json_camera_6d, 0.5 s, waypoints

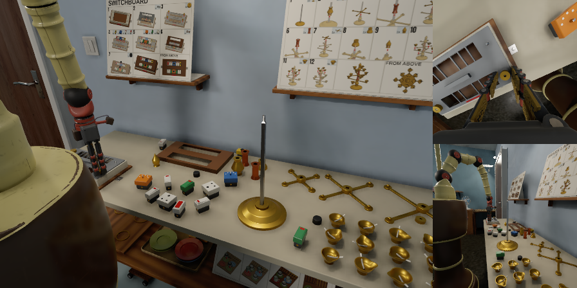R -440 86 1060, 5 89 45, 60 33 -73, 34. Base. Camera 593, -5 -89 -45
{"arm": {"position": [-0.440, 0.086, 1.060], "rotation": [0.795, -0.304, 0.525, 0.605, 0.329, -0.725], "gripper": 0.034}, "base": [0.000, 0.000, 0.000]}

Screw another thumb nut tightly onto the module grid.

{"arm": {"position": [-0.441, 0.087, 1.060], "rotation": [0.259, -0.441, 0.859, 0.965, 0.072, -0.254], "gripper": 0.015}, "base": [0.000, 0.000, 0.000]}
